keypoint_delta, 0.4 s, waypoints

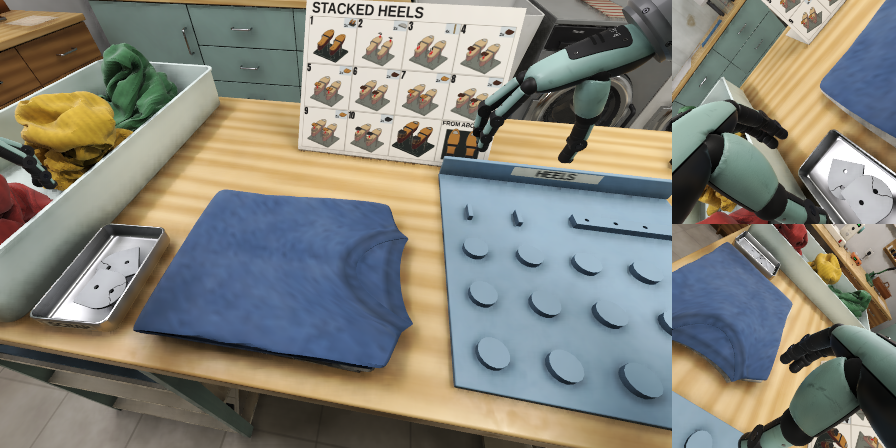R 205 180 278, 0 100 0, -95 0 32, 71, tips 13 -3 104, 17 80 105, 4 81 105. L -345 215 224, 0 100 0, -25 0 -97, 70, tips 12 2 105, 18 -81 106, 3 -81 105. Base. Head 0 29. Camera 399, 0 74 67, 100 0 0

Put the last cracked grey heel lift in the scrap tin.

R500500500t500500500i500500500m500500500 L500494500499499496501499505t500500500i500501500m500500500 B500500500
